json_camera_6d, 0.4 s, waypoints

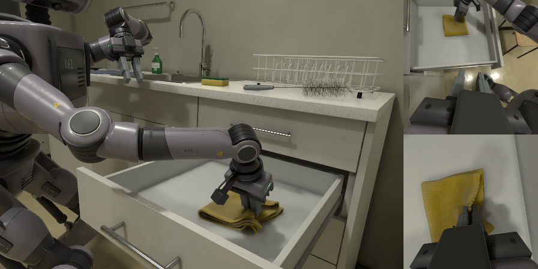R 124 181 650, 21 78 59, 80 22 -57, 11. L -203 -168 796, 31 92 -23, -80 12 -59, 28. Camera 998, 5 -96 -26
{"right": {"position": [0.124, 0.181, 0.650], "rotation": [0.570, -0.583, 0.579, 0.795, 0.215, -0.567], "gripper": 0.011}, "left": {"position": [-0.203, -0.168, 0.796], "rotation": [0.519, -0.362, -0.775, -0.798, 0.120, -0.591], "gripper": 0.028}}

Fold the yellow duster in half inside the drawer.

{"right": {"position": [0.123, 0.190, 0.652], "rotation": [0.565, -0.583, 0.584, 0.799, 0.211, -0.562], "gripper": 0.006}, "left": {"position": [-0.203, -0.168, 0.796], "rotation": [0.521, -0.363, -0.772, -0.796, 0.121, -0.593], "gripper": 0.028}}
